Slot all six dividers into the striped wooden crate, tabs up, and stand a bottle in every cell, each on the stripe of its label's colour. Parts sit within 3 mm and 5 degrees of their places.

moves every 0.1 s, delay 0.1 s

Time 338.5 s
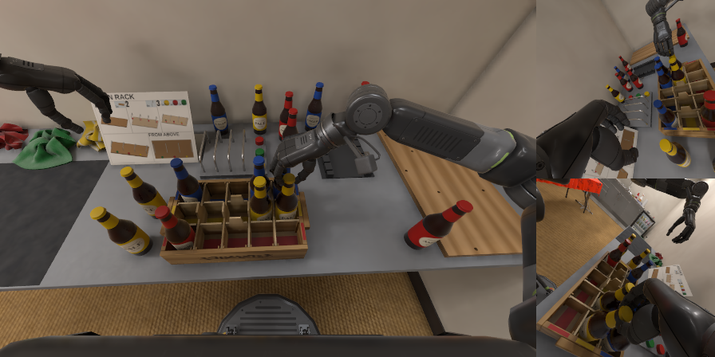C552 R514600325494600506400495497019t515530624i521565626m503563626r487558622l472560610e610562295 L406570342507600505418509443040t515481625i521426625m504426626r487425622l472424610e366549257 E500552

hold
hold
Rt499515496i500491497m501491496
hold
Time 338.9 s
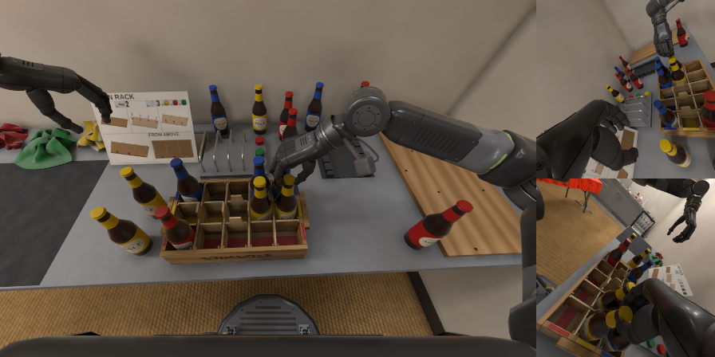C552 R514600325494600506400495497019t515530624i521565626m503563626r487558622l472560610e610563294 L406570342507600505418509443040t515481625i521426625m504426626r487425622l472424610e366549257 E500552

hold
R500497499
hold
hold
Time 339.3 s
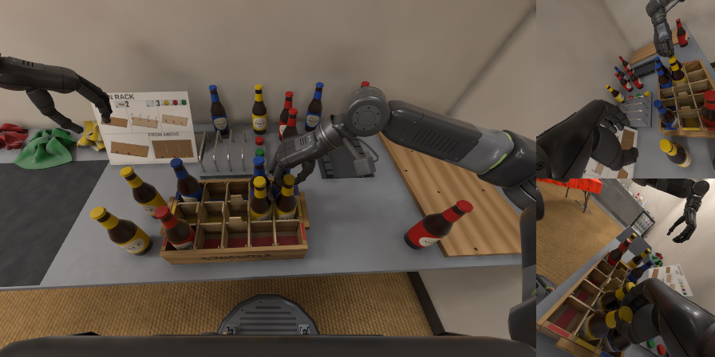C552 R513600325494600506400495497019t514530624i521564625m504563626r487558622l472560610e610563295 L406570342507600505418509443040t515481625i521426625m504426626r487425622l472424610e366549257 E500552

hold
hold
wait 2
Rt501516495i499493498
hold
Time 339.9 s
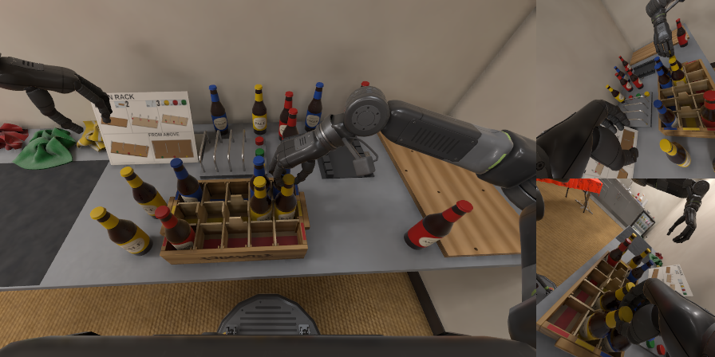C552 R513600325494600506400495497019t514530624i521564625m504563626r487558622l472560610e610563295 L406570342507600505418509443040t515481625i521426625m504426626r487425622l472424610e366549257 E500552

hold
R502497499
hold
R502498499
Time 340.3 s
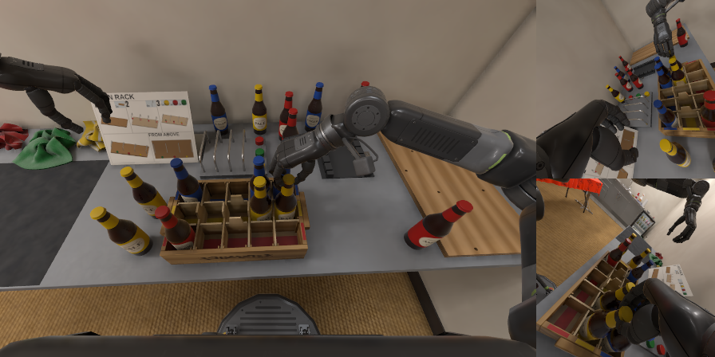C552 R513600325494600506400495497019t514530624i521564625m504563626r487558622l472560610e610563295 L406570342507600505418509443040t515481625i521426625m504426626r487425622l472424610e366549257 E500552

R502499499
R502500499
R502501498
hold
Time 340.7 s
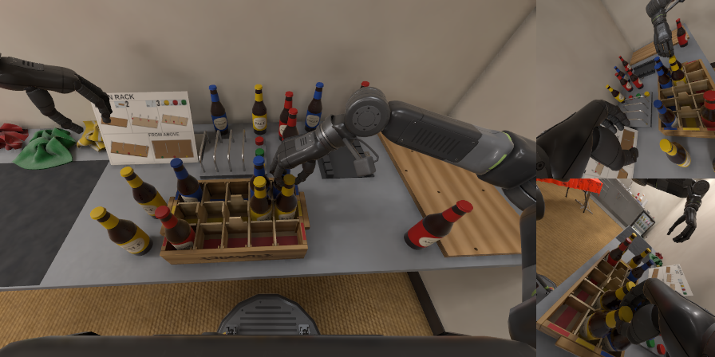C552 R514601325494600506400495497019t514530624i521564625m504563626r487558622l472560610e610563294 L406570342507600505418509443040t515481625i521426625m504426626r487425622l472424610e366549257 E500552

R501500497
hold
R501500497
hold
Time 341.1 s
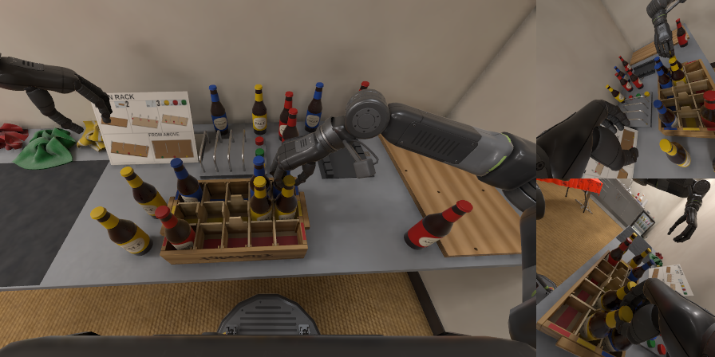C552 R514601325494600506400494497019t514530624i521565625m504563626r487558622l472560610e611563294 L406570342507600505418509443040t515481625i521426625m504426626r487425622l472424610e366549257 E500552

Rt502516495
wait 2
R501501499t501508498i500496499m501495498
Rt499500500i500499500m500499500
Rt500499500i500501500m500501500r500501500l500501500
Rt500499500i500502500m500502500r500502500l500502500
Rt500499500i500503500m500502500r500503500l500503500
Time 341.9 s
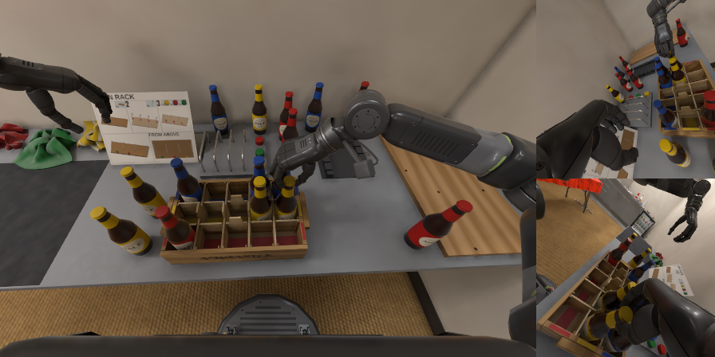C552 R514602325494600506400494497021t514528624i521565625m504564626r487558622l472560610e611563294 L406570342507600505418509443040t515481625i521426625m504426626r487425622l472424610e366549257 E500552

Rt500498500i500503500m500503500r500504500l500504500
Rt500491500i500508500m500509499r500509500l500511500
R501499499t501490500i500508500m500510499r500514500l500511500
Rt501493500i500506500r500512500l501510500
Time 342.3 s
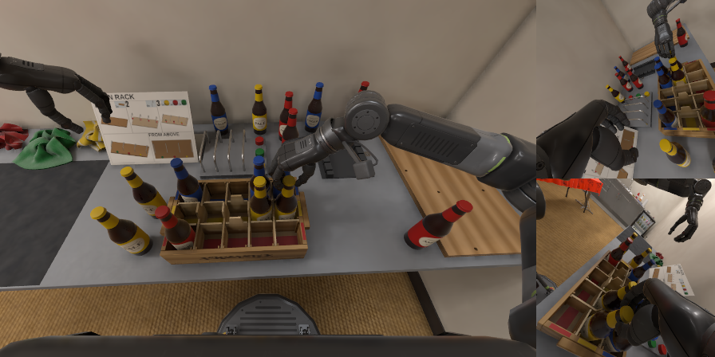C552 R514602325494600506400495497029t514525624i521570625m504568626r487563622l472566610e611564294 L406570342507600505418509443040t515481625i521426625m504426626r487425622l472424610e366549257 E500552

Ri500502500m500503500r500508500l500507499
hold
hold
Rl500501500
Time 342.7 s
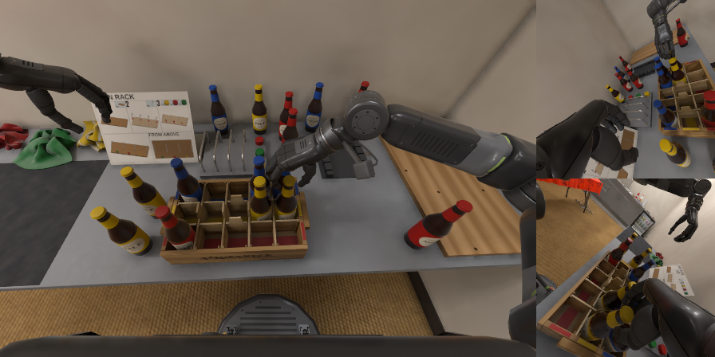C552 R514602325494600506400495497042t515518624i521575625m504576625r487576622l472577609e611564294 L406570342507600505418509443040t515481625i521426625m504426626r487425622l472424610e366549257 E500552

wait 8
R501494499
R501488499
R500480499
R501476499
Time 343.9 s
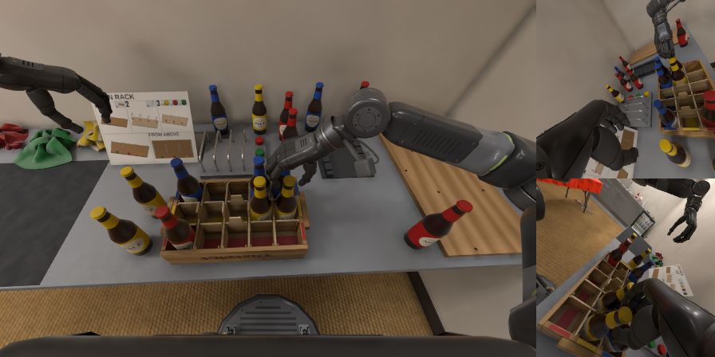C552 R514600325494600506400495497042t515518624i521575625m504576625r487576622l472578609e611563294 L406570342507600505418509443040t515481625i521426625m504426626r487425622l472424610e366549257 E500552

R502474499
R506475498e503486500
R517476497499503500500
R529479495499506499500
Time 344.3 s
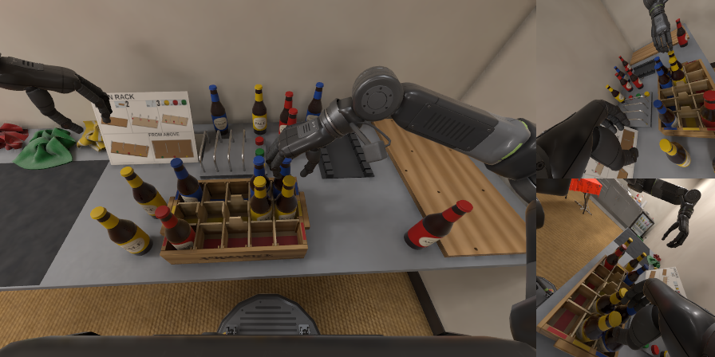C552 R514590324494600506400494497042t515518624i521575625m504576625r487576622l472578609e611558295 L406570342507600505418509443040t515481625i521426625m504426626r487425622l472424610e366549257 E500552

R542486492499509500500
R551494490499511500500
R555499489499511499500
R554500490499511499500e531494451
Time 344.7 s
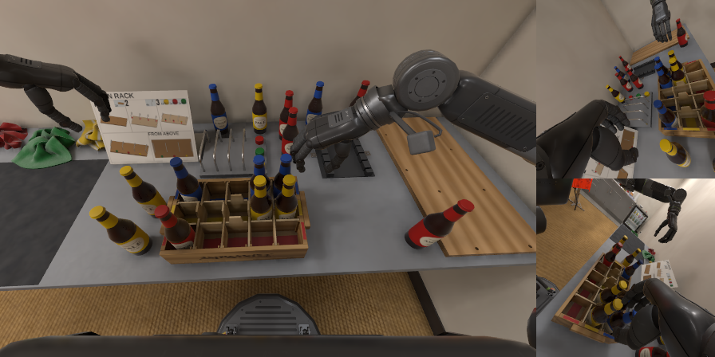C553 R529584322495600505400495508042t515518624i521575625m504576625r487576622l472578609e621555284 L406569342507600505418509443040t515481625i521426625m504426626r487425622l472424610e366548257 E500552

R553501490499511499500
R554500491498512499500
R555500491498512499500
R555499491499512499500t500499500i500501500
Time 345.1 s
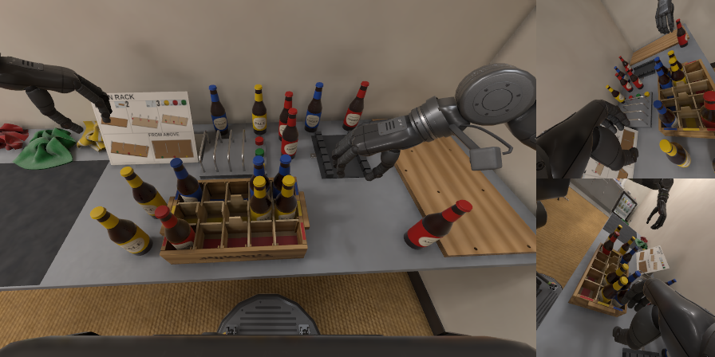C552 R547585319497600505402496521042t515518624i521575625m504576625r487576622l472578609e632553264 L406570342507600505418509443040t515481625i521426625m504426626r487425622l472424610e366549257 E500552

R555500490499511499500
R555499491499511499500
R555499491498512499500
R554499491498512499500
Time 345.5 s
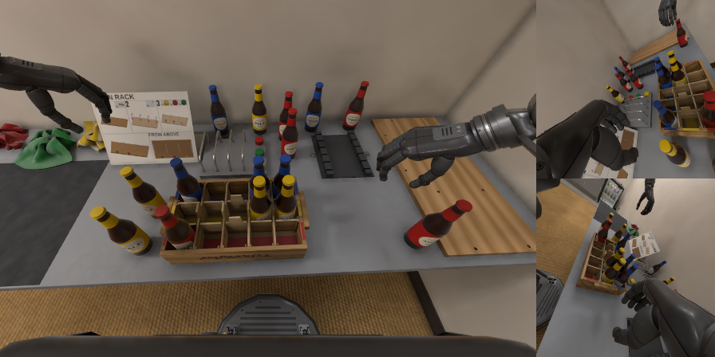C552 R571585315498600504408497538043t515518624i521576625m504576625r487576622l472578609e637550243 L406570342507600505418509443040t515481625i521426625m504426626r487425622l472424610e365549258 E500552

R554499491498512499500
R554499492499511499500r500501500l500501500
R554500491499512499500e497496469
R553502491499512499500
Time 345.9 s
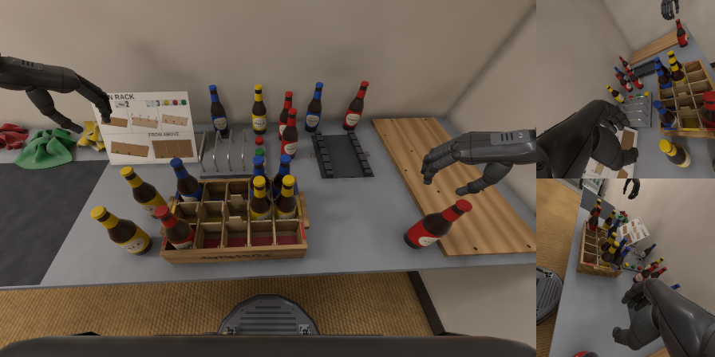C552 R593585311499600502415499553044t515518624i521576625m504576625r487576622l472578609e637547227 L406570342507600505418509443040t515481625i521426625m504426626r487425622l472424610e365549258 E500552

R543508492499509499500
R530515495499506499500
R516520499
R506522501
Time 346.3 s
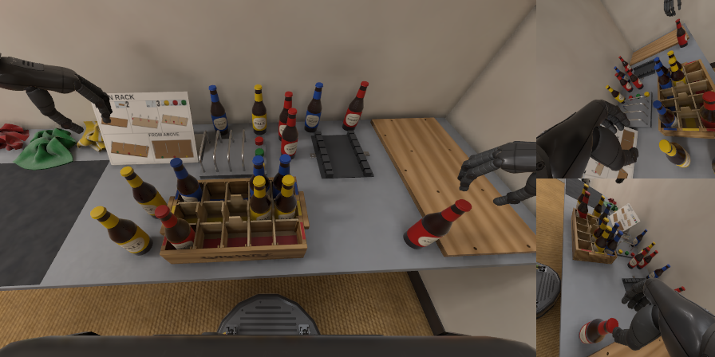C552 R610588308500600501423500563044t515518624i521576625m504576625r487577622l472579609e636546219 L406570342507600505418509443040t515481625i521426625m504426626r487425622l472424610e365549258 E500552

R501519501
R500513501
R500507500
hold
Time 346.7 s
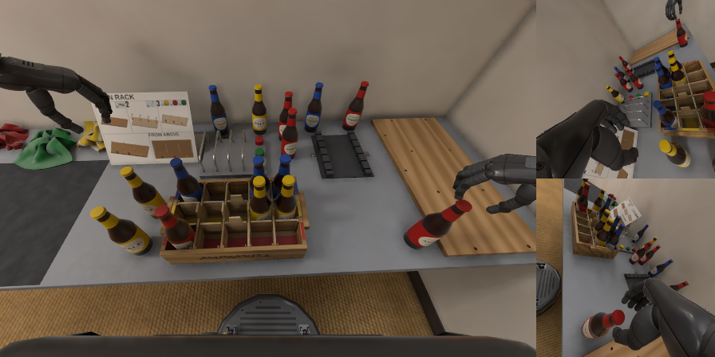C552 R612596308501600500423500564044t515518624i521576625m504576625r487577622l472579609e636546218 L406570342507600505418509443040t515481625i521426625m504426626r487425622l472424610e365549258 E500552

hold
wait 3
R499500502
hold
R499500502
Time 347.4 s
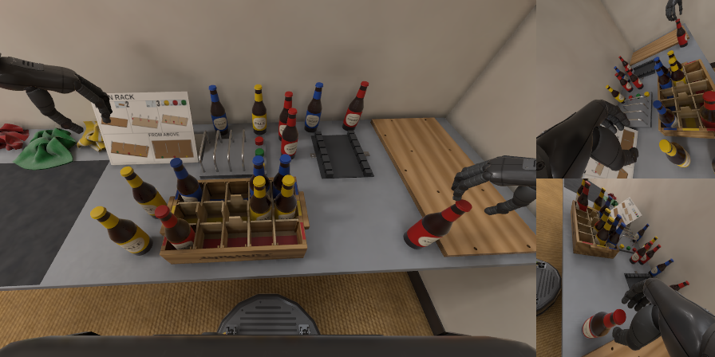C552 R611596308501600501423500564044t515518624i521576625m504576625r487577622l472579609e636545218 L406570342507600505418509443040t515481625i521426625m504426626r487425622l472424610e365549258 E500552

hold
hold
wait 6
R500502501
R500505501
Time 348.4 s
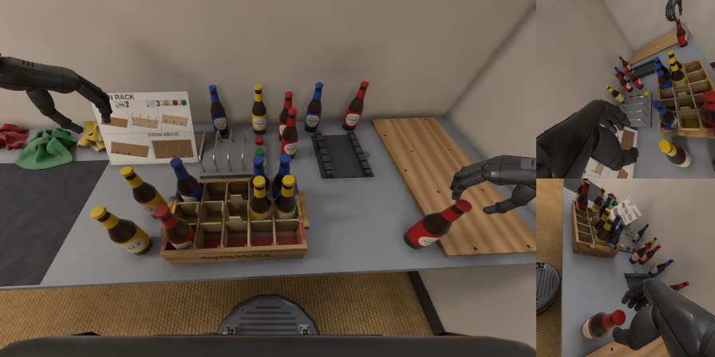C552 R611596308501600501423500564044t515518624i521576625m504576625r487577622l472579609e636546219 L406570342507600505418509443040t515481625i521426625m504426626r487425622l472424610e365549258 E500552

R501509501
R501511501
R501513501
R501512500
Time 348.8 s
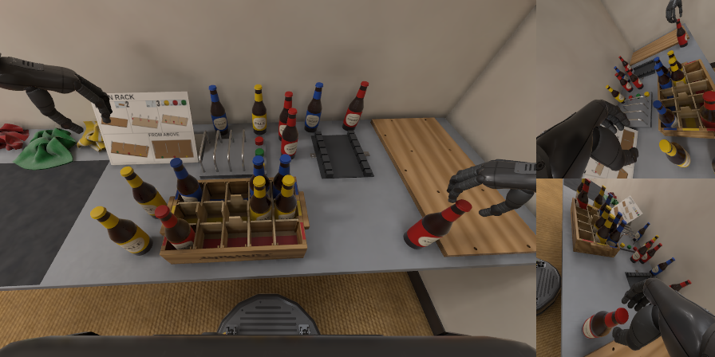C552 R612600308501600501423500564044t515518624i521576625m504576625r487577622l472579609e636546219 L406570342507600505418509443040t515481625i521426625m504426626r487425622l472424610e365549258 E500552

R501510500
R500507501
hold
hold
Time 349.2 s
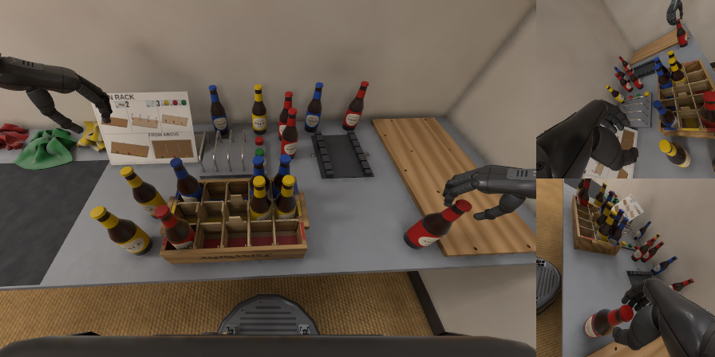C552 R612604308501600500423500564044t515518624i521576625m504576625r487577622l472579609e636546219 L406570342507600505418509443040t515481625i521426625m504426626r487425622l472424610e365549258 E500552

hold
Rt500503500i500497500m500497500r500497500l500496500
Ri500498500m500499500r500496500
Rt501509499i500496500m500498500
Rt500501500i500499500
Rt500505499i500496499m500497499r500495500l500495500
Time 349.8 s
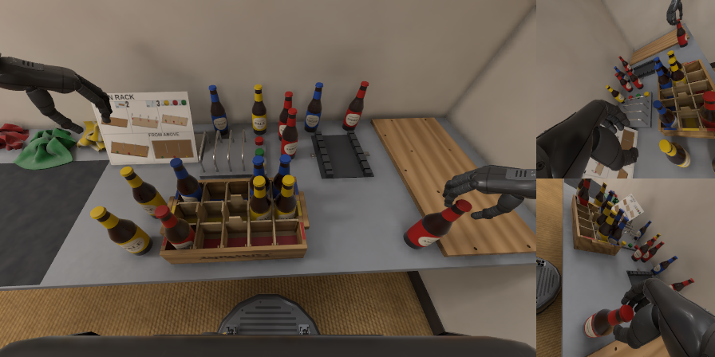C552 R612604308501600501423500564036t516523624i521573625m504574625r487573622l472575609e636546220 L406570342507600505418509443040t515481625i521426625m504426626r487425622l472424610e365549258 E500552

Rt499500500i500498500m500498500r500497500l500497500
Rt500503500i500496500m500495500r500494500l501494500
Ri500497501r500494500l501495500
Rt500503500i500496500m500495500l500495500
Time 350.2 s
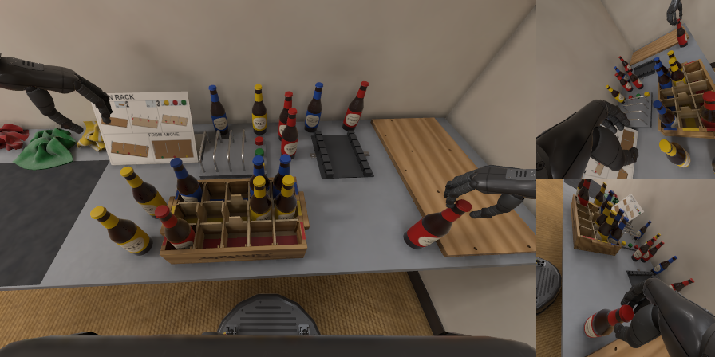C552 R612604308501600501423500564030t515525624i521570625m504570625r487568622l472570609e636546220 L406570342507600505418509443040t515481625i521426625m504426626r487425622l472424610e365549258 E500552

Rt500503500i500495500m500495500r500494500l500495500
Rt500503500i500494500m500495500r500494500l500495500
Rt500503500i500495500m500495500r500494500l500495500
Rt500503500i500500499m501500500r500494500l500495500
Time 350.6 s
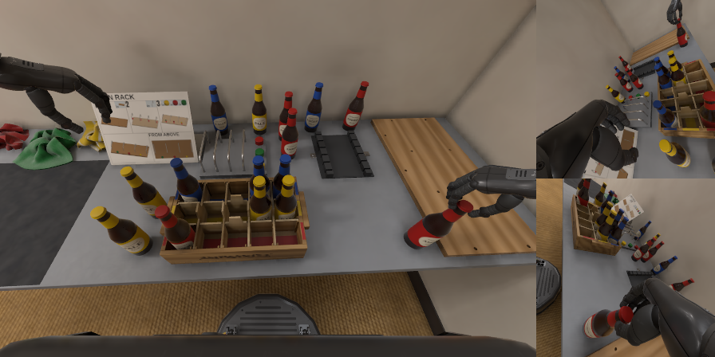C552 R612604308501600501423500564023t515527624i521565626m504565625r487562622l472565609e636546220 L406570342507600505418509443040t515481625i521426625m504426626r487425622l472424610e365549258 E500552

Rt500505499i500497499m501499499r500499500l500498500
Rt501511497i499493498m500497499
Rt501515495i499489497m500494498
hold
Rt501514496i500489497m500493498r500499500l500499500
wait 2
